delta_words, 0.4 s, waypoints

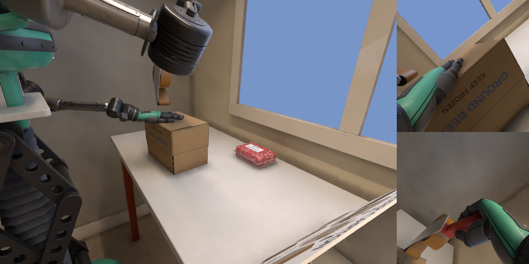R -127 -35 864, -15 85 51, -51 -50 70, 17, tips 16 30 125, 22 62 125, 5 62 125, -12 56 120, -28 60 109. L -144 304 807, 44 88 15, -83 47 -31, 30, tips 56 -104 74, 27 -144 97, 4 -154 102, -18 -145 97, -39 -123 85. Base. Camera 435, 0 34 94, 100 -1 0

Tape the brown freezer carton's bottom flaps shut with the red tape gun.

R left 58 down 12 away 80 tipnear 5 cw 1 tipright 5 close 14t504535484i498482494m499492497r500499500l500501500 L left 3 down 9 tipleft 2 open 1t500501501i500502502m500502500r500502503l500501499 B500500500
